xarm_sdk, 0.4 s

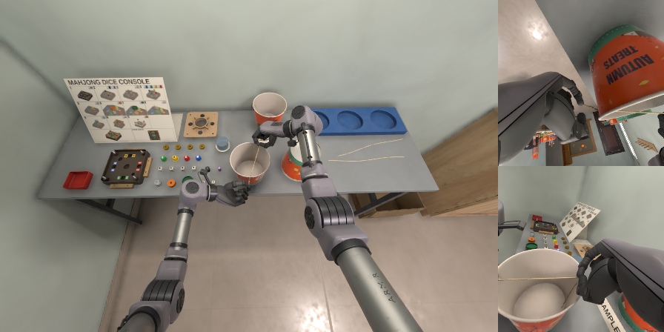R 664 -41 951, -15 39 -91, 55 79 25, 0, tips 13 43 109, 21 49 110, 5 45 62, -12 43 56, -28 40 50. L 500 -4 913, 26 -94 23, 16 27 95, 5, tips 15 -33 108, 22 -62 110, 5 -43 74, -11 -40 66, -27 -38 59. Base. Head 0 62. Camera 224 0 1596, 47 0 -88, 0 -100 0
right.set_servo_cartesian([664.0, -40.5, 950.6, 164.8, -19.5, 150.3])
right.set_gripper_position(0)
right.move_thumb(13.3, 42.6, 108.8)
right.move_index(21.0, 49.1, 109.7)
right.move_middle(5.0, 45.2, 62.5)
right.move_ring(-11.8, 42.9, 55.5)
right.move_little(-27.7, 40.1, 50.5)
left.set_servo_cartesian([499.5, -4.0, 912.6, 76.5, 12.6, 12.4])
left.set_gripper_position(45)
left.move_thumb(15.3, -32.6, 107.8)
left.move_index(22.2, -62.0, 109.9)
left.move_middle(5.0, -43.4, 74.2)
left.move_ring(-11.3, -40.2, 65.9)
left.move_little(-27.1, -37.8, 59.2)
base.move(0.0, 0.0, 0.0)
head.move(0.1, 62.1)

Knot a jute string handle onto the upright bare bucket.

right.set_servo_cartesian([665.2, -41.3, 952.2, 164.8, -19.4, 150.3])
right.move_thumb(16.1, 49.9, 104.9)
right.move_index(20.1, 42.1, 104.6)
right.move_middle(5.0, 45.0, 63.1)
right.move_ring(-11.6, 42.1, 56.1)
right.move_little(-27.5, 39.9, 50.9)
left.set_servo_cartesian([489.1, 12.1, 906.5, 76.6, 12.9, 12.4])
left.set_gripper_position(40)
left.move_thumb(15.3, -32.7, 107.8)
left.move_index(22.3, -60.8, 109.8)
left.move_middle(5.0, -43.4, 74.3)
left.move_ring(-11.8, -39.9, 65.3)
left.move_little(-27.2, -37.9, 59.2)
base.move(0.0, -0.1, 0.0)
